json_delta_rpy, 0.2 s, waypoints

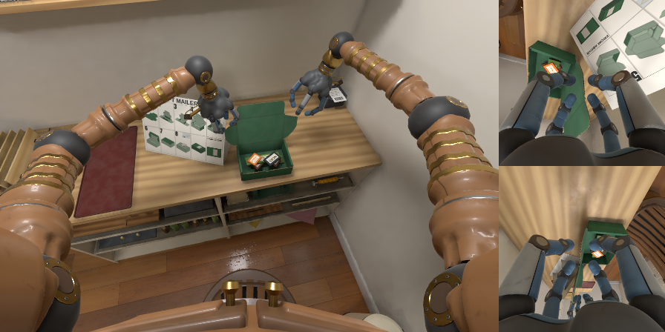R 848 -213 245, -9 31 -95, -87 43 22, 48, tips 0 -34 179, 33 0 179, 0 33 179, -33 0 179. L 746 119 254, 18 -15 -97, 19 98 -12, 40, tips 0 30 179, 29 0 179, 0 -30 179, -30 0 179. Base. Head 1 57. Camera 109 1 922, 54 1 -84, 2 -100 0

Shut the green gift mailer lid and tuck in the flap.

{"right": {"position": {"x": -3.5, "y": 7.6, "z": -23.2}, "rotation": {"roll": 0.3, "pitch": -0.3, "yaw": 0.5}, "thumb": {"thumb_x": 0.0, "thumb_y": -0.1, "thumb_z": 0.0}, "index": {"index_x": -0.1, "index_y": 0.0, "index_z": -0.2}, "middle": {"middle_x": 0.0, "middle_y": 0.1, "middle_z": 0.0}, "ring": {"ring_x": -0.1, "ring_y": 0.0, "ring_z": 0.0}}, "left": {"position": {"x": 5.4, "y": -4.1, "z": -25.0}, "rotation": {"roll": -0.1, "pitch": -0.1, "yaw": -0.1}, "thumb": {"thumb_x": 0.0, "thumb_y": 0.1, "thumb_z": 0.2}, "index": {"index_x": 0.4, "index_y": 0.0, "index_z": 0.2}, "middle": {"middle_x": 0.0, "middle_y": -0.5, "middle_z": 0.3}, "ring": {"ring_x": -0.2, "ring_y": 0.0, "ring_z": -0.5}}}
